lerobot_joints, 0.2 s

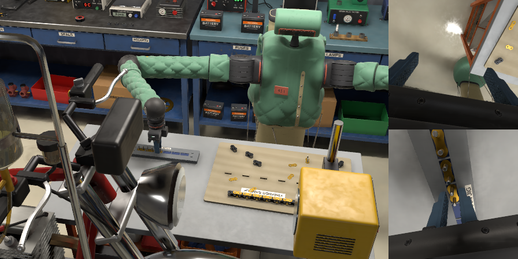R joints 108 87 -97 117 -85 98 -56, 583 -565 33, 0 1 -100, -100 6 0, 19. L joints 115 66 -83 106 110 -115 45, 647 425 279, 0 0 -100, 0 -100 0, 110. Torso joints 482. Base. Camera 2142 -201 1342, -79 -11 -60, -12 99 -1
{"right_j1.pos": 107.6, "right_j2.pos": 87.4, "right_j3.pos": -97.3, "right_j4.pos": 117.1, "right_j5.pos": -84.6, "right_j6.pos": 98.1, "right_j7.pos": -56.4, "right_grip.pos": 17, "left_j1.pos": 115.3, "left_j2.pos": 65.5, "left_j3.pos": -82.9, "left_j4.pos": 105.8, "left_j5.pos": 109.6, "left_j6.pos": -115.2, "left_j7.pos": 45.4, "left_grip.pos": 100, "t1.pos": 482.0, "forward.pos": 0.0, "left.pos": 0.0, "turn_left.pos": 0.0}

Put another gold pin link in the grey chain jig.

{"right_j1.pos": 108.2, "right_j2.pos": 86.9, "right_j3.pos": -96.3, "right_j4.pos": 116.9, "right_j5.pos": -83.9, "right_j6.pos": 100.0, "right_j7.pos": -56.3, "right_grip.pos": 17, "left_j1.pos": 115.3, "left_j2.pos": 65.5, "left_j3.pos": -82.9, "left_j4.pos": 105.9, "left_j5.pos": 109.6, "left_j6.pos": -115.2, "left_j7.pos": 45.4, "left_grip.pos": 100, "t1.pos": 482.1, "forward.pos": 0.0, "left.pos": 0.0, "turn_left.pos": 0.0}
